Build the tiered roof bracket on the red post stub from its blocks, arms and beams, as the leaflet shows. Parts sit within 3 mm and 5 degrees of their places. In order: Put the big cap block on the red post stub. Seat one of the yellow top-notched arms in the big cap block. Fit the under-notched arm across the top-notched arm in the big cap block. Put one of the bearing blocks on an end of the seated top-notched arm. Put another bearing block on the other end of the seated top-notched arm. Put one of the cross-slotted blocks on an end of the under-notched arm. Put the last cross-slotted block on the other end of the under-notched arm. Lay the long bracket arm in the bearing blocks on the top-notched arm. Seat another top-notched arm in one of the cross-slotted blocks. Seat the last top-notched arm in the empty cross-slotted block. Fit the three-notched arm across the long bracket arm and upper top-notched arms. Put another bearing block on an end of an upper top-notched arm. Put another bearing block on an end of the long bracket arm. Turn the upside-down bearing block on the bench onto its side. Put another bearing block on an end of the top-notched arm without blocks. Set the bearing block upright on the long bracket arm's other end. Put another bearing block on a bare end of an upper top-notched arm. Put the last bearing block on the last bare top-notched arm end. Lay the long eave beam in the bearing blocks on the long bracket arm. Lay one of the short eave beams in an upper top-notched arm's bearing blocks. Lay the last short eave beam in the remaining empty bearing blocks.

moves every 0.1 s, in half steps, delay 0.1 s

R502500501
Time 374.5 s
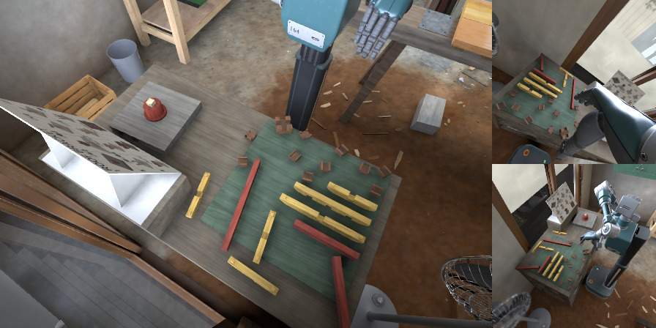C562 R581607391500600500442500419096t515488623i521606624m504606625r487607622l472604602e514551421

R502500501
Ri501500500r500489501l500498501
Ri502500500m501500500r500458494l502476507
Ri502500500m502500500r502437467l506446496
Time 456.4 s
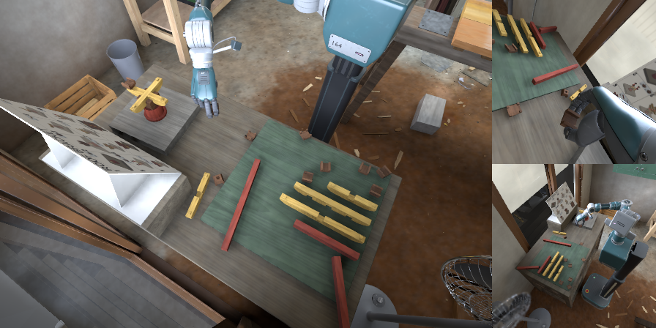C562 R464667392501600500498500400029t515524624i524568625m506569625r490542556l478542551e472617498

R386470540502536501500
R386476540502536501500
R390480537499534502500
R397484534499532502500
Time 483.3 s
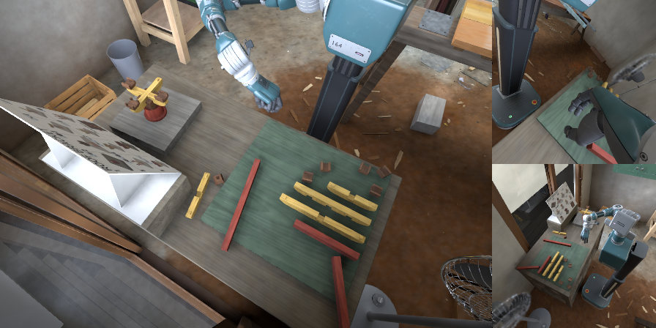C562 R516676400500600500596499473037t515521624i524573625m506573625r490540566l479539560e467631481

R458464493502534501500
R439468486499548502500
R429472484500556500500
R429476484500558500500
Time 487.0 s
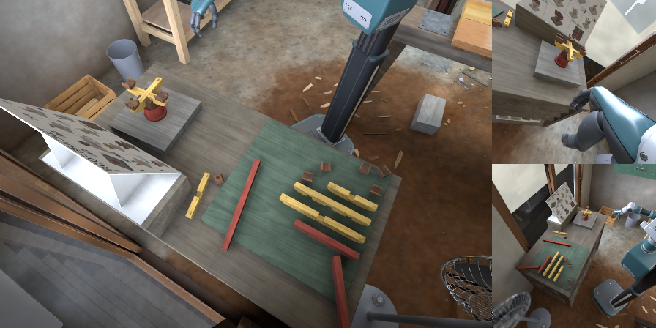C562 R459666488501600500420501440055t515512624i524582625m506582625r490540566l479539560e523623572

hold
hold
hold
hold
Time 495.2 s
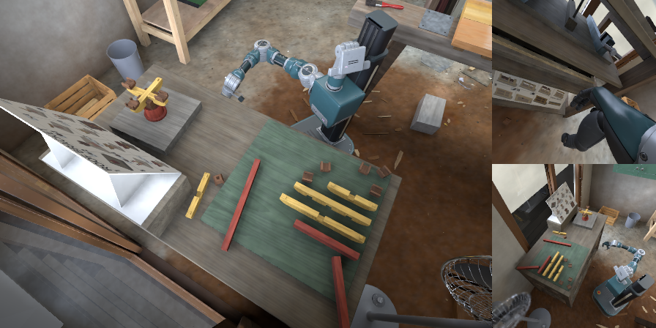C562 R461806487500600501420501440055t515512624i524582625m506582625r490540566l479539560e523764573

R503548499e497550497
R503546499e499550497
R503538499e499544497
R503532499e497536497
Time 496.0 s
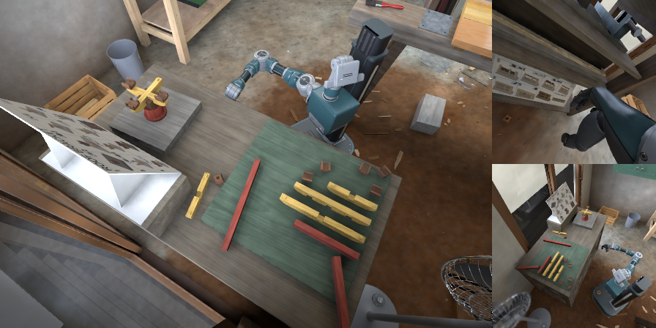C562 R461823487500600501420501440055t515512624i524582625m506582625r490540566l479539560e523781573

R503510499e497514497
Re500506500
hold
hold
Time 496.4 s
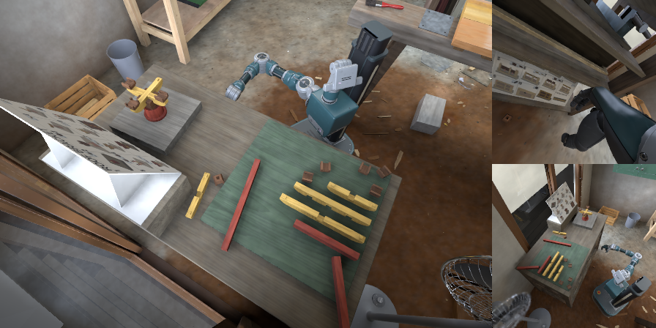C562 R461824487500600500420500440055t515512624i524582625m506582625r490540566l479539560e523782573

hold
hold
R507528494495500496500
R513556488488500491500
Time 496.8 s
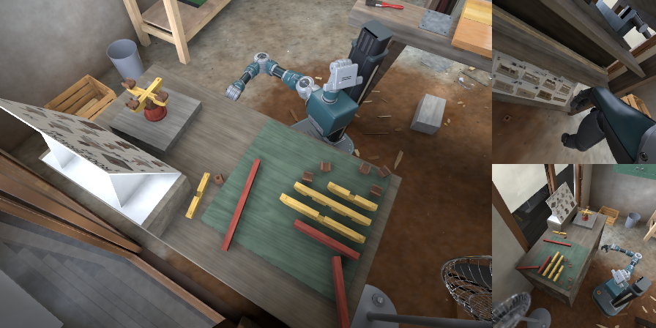C562 R462826486501600499420500440055t515512624i524582625m506582625r490540566l479539560e523783573

R522580482483500487500
R526590478480500486500
R529598475478500485500
R529600475478500485500
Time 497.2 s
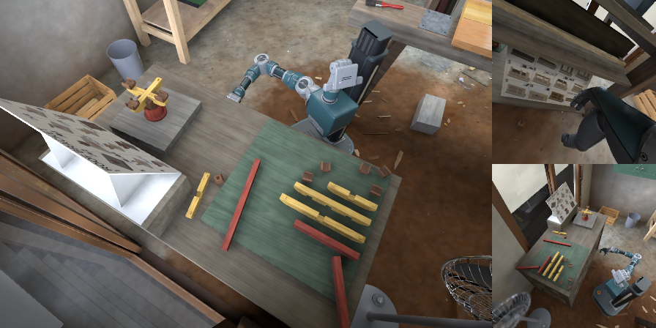C562 R468848481513598483420501440055t515512624i524582625m506582625r490540566l479539560e525787574

R529600475479500483500
R529598475479500483500
R530598473479500483500
R530598471478500485500
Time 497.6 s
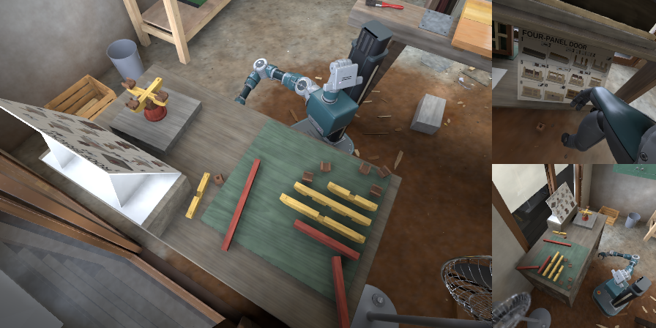C562 R473866475524592470421501439055t515512624i524582625m506582625r490540566l479539560e524795571

R530598466476500484500e492562465
R527596463477500483500
R523594457477500483500
R524594453477500483500
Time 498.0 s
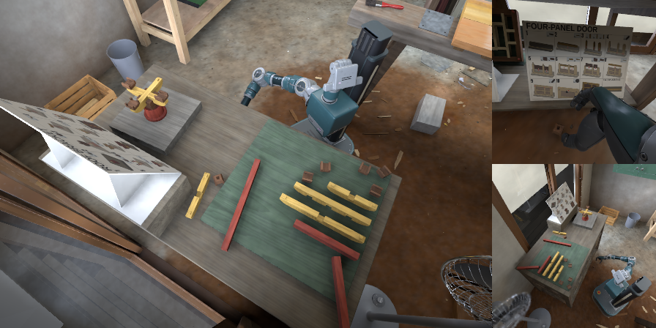C562 R478887467536582455421501439055t515512624i524582625m506582625r490540566l479539560e524809563

R519592456478500485500
R512590462483500487500
R505578470490500492500
R501558479494500498500
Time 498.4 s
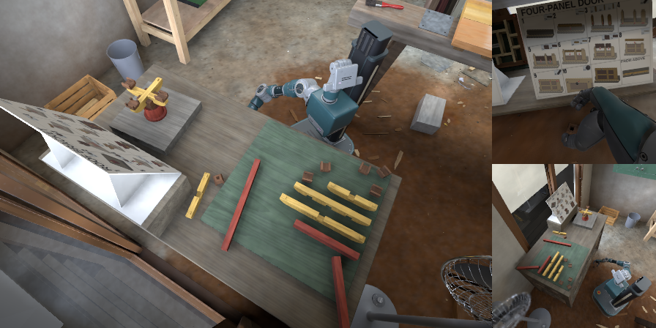C562 R481905459544571445421501439055t515512624i524582625m506582625r490540566l479539560e530830550

R500532489
hold
hold
hold
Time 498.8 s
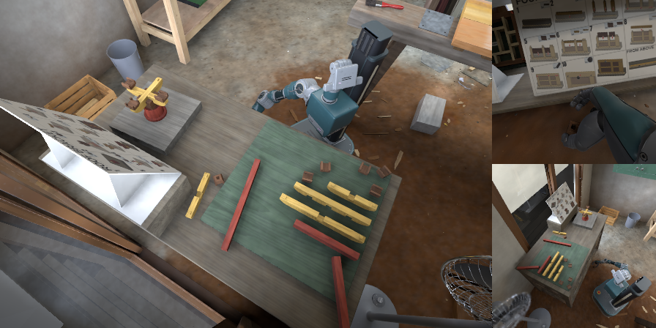C562 R481909457544571444421500439055t515512624i524582625m506582625r490540566l479539560e532834546

hold
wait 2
R499500502
hold
hold
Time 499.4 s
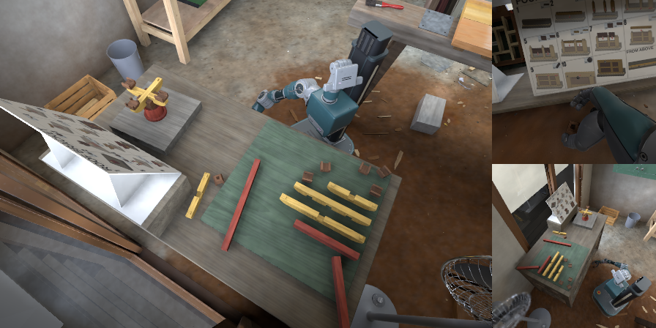C562 R481909458543571444421500439055t515512624i524582625m506582625r490540566l479539560e532834546

hold
R500522500
R500542500
R504552501
R504544501500502500500
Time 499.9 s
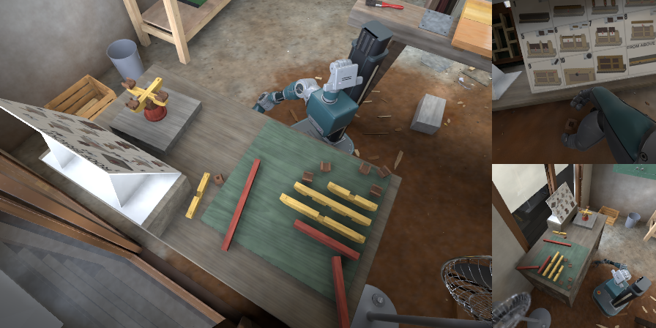C562 R481915458543571444421500439055t515512624i524582625m506582625r490540566l479539560e533838541

R504528501
hold
hold
hold
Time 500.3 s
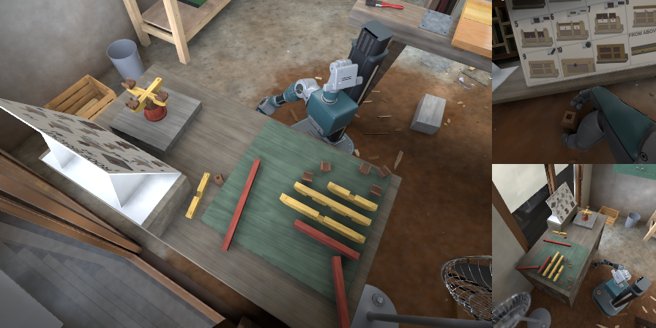C562 R481920458543571444421500439055t515512624i524582625m506582625r490540566l479539560e534840538

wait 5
Rt500506500i500495500m500495500
Rt500512500i500489500m500489500
Rt500512500i500488500m500488500
Rt500511500i500488500m500488500
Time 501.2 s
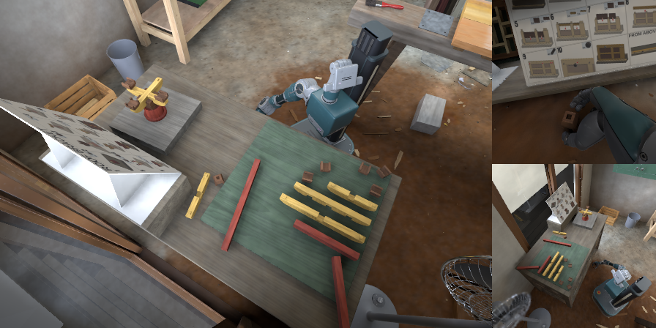C562 R481920458543571444421500439036t515521624i524572625m506573625r490540566l479539560e534840538

Rt500499500i499500500m500499500
Rt501503499i499499500m500498499r500500499l500500499
Rt501509498i499498499m500497498r500500497l500500497
Rt501512498i500494499m500494498
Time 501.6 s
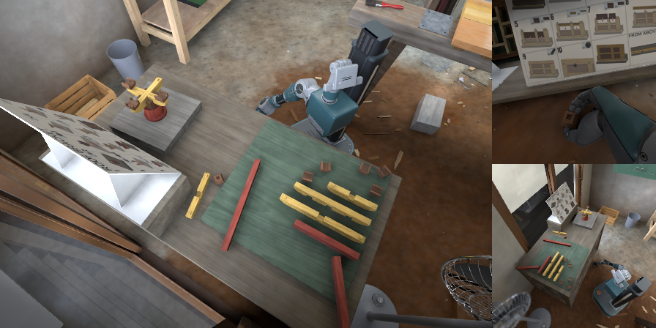C562 R481920458543571444421500439030t515524624i523569625m506570625r490540565l479539558e534840538

Ri500494499m500493498r500500497l501500497
Rt500510498r500500497l501501498
R501486503502500501500l501501498e492494503
R503460508505500504500t500511498r500500497l500500498e487476536
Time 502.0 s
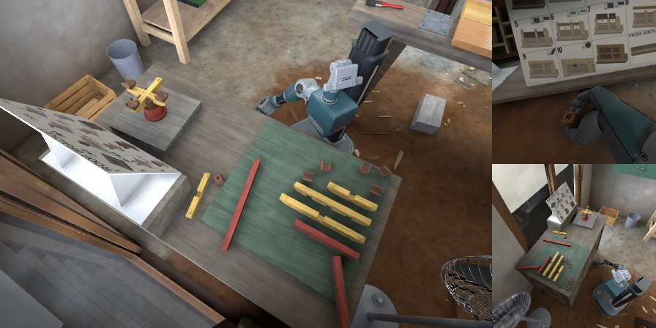C562 R481920458543571444421501439028t515525624i524567625m507569625r490540561l479540555e534839539

R507434515512500509500l500500498
R515420527518498513500r500501497l500500498
R519424529521498517500
R516442521518500513500l500501498
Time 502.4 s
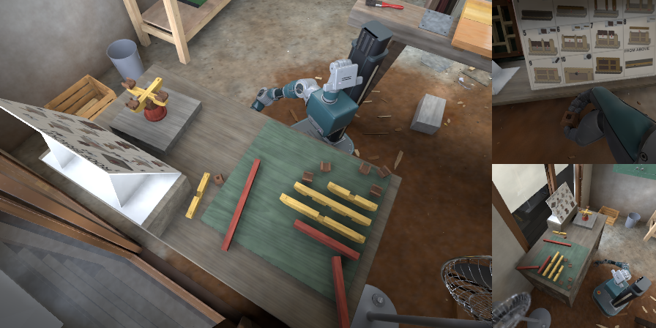C562 R483907463538579452421501439028t515525624i524567625m507569625r490540558l479540553e528822556

R511458511515500512500
R512464509515498510500r500501499
R514468508516498508500
R512474507515500510500e486468503
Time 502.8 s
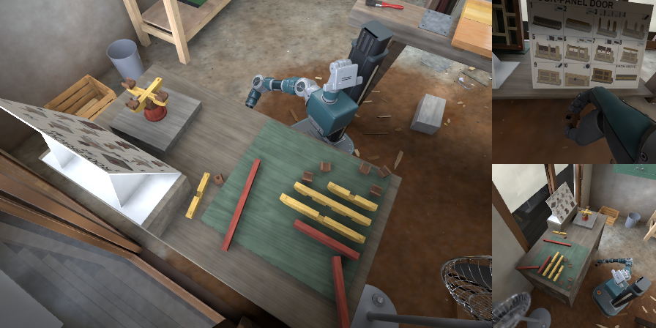C562 R484898466530587462421500438028t515525624i524567625m507569625r490541557l478541551e521808560

R511478506515500510500t501509498i499497499r499501499l500501499e498486506
R509476505515500512500t501507498i499498499m500495499
R506472507520500516500r499501499
R504466506525500520500
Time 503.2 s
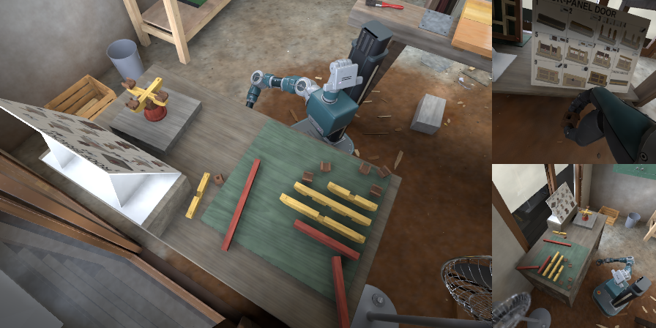C562 R485893469522593472421501439028t515525624i523567625m507569625r490542556l478542551e523806564

R502462505528500521500t500508499i500497500r500501500
R502460507530500522500t500510498m499494498
R502460507529500524500t500511498i500496499
R500460504529498524500m500493498
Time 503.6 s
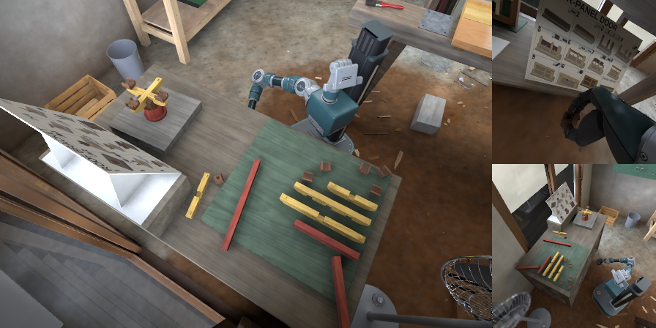C562 R484885471507600493421501439028t516525624i524567625m506569625r490543556l478542550e523806564

R499456502530498522500t500512497i499495499m500492498
R500454504530500522500
R500456504530500522500
R499456502530500522500
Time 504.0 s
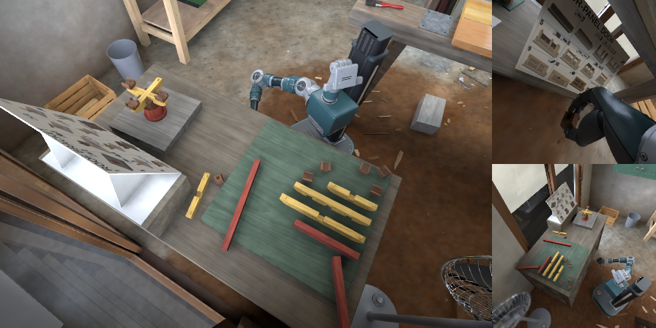C562 R483875473490598514421500439027t515525624i523566625m506569625r490543556l478542550e520806561

R497454501529498524500
R497454501529498524500
R497452501530500522500
R497450501528500521500e477498464
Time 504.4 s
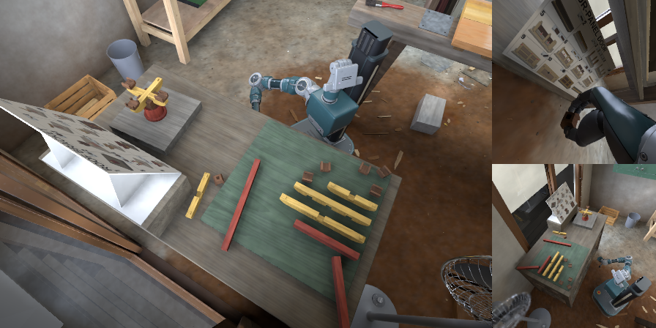C562 R482865474473590534421500438027t515525624i523566625m506569625r490543556l478542550e516807554

R497450503528500521500
R495448502529500524500
R496454500526500521500
R498464499521500517500
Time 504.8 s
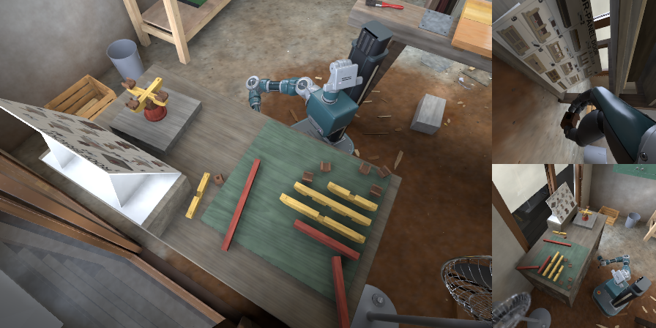C562 R480853475459575552421500438027t515525624i523566625m506569625r490543556l478542550e512806547

R498478499514500509500t499509498i500497499m500494498
R500492500507500505500t499508498
hold
hold
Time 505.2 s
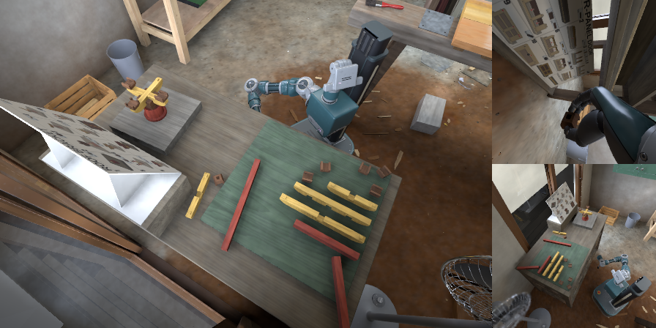C562 R480849476455568558421500438028t515525624i524566625m506569625r490543556l478542550e511806545

hold
hold
hold
R503502499
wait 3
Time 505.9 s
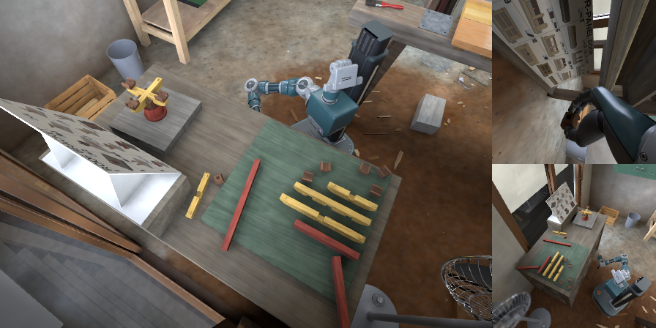C562 R480849476455568558421500438028t515524624i524566625m506569625r490543556l478542550e511807544

R501498498
R501492498e501490503
R502484501e500482504
R502476501e502474505
R502470501e503470503
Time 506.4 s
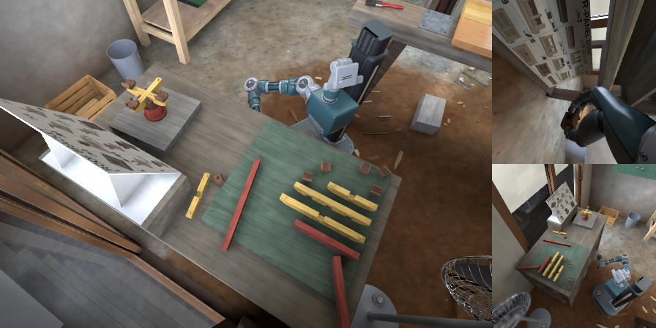C562 R480846476455568558421500438028t515524624i524566625m506569625r490543556l478542550e511803544

R501460498e503464503
R503456499t501509498e503460503
R503448499e500454504
R502452501e500456504
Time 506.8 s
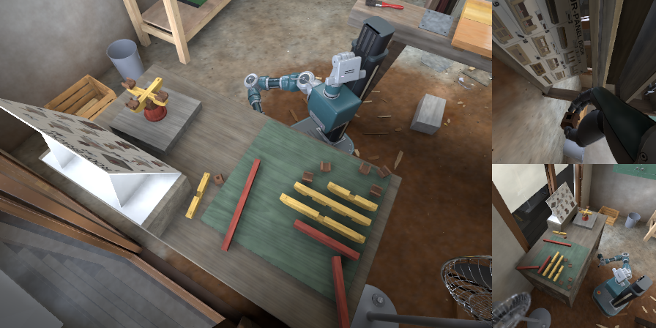C562 R480836475455568558421500438028t515524624i524566625m506569625r490543556l478542550e511794544

R500458500e502460505
R500462500e502460505
R503460499e502460505
R503458499e502460505
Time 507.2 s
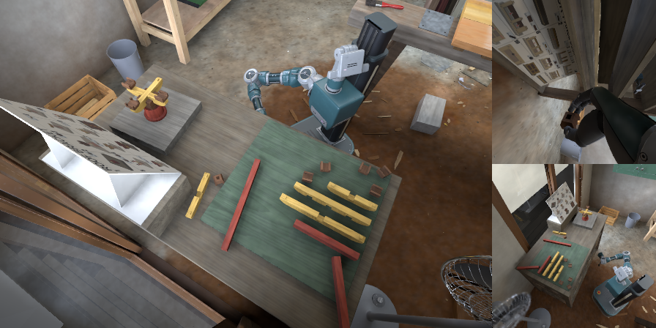C562 R480827476455568558421500438028t515524624i524566625m506569625r490543556l478542550e510785544

R503460499e502460505
R503464499e502460505
R503462499e502460505
R502460501e502460505
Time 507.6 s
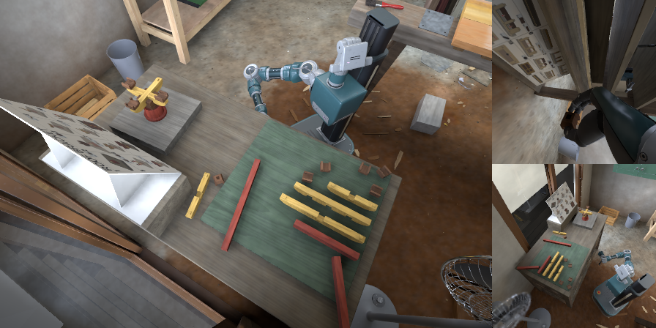C562 R480818476455568558421500438028t515524624i524566625m506569625r490543556l478542550e510776544

R500460500e502462505
R501462498e502462505
R503462499e502460505
R503462499e502460505
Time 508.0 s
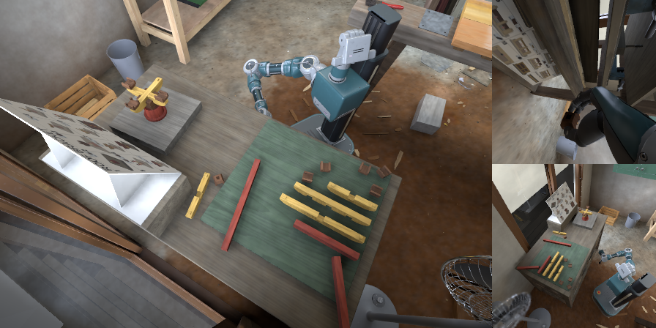C562 R480809475455568558421500438028t515524624i524566625m506569625r490543556l478542550e510768544

R502462501e504460506
R503458499e504458506
R503454499e502454505
R503454499e502454505
